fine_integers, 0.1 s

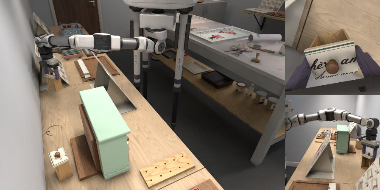R 500 -593 152, -1 -2 -100, 20 98 -2, 74. Base. Camera 1406 208 718, -81 -20 -55, -24 97 0
49956,-59265,15179,-3224,-31177,329,7433,0,0,0

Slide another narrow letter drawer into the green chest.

50753,-57282,16976,-2378,-30924,940,6433,-1,1,-1
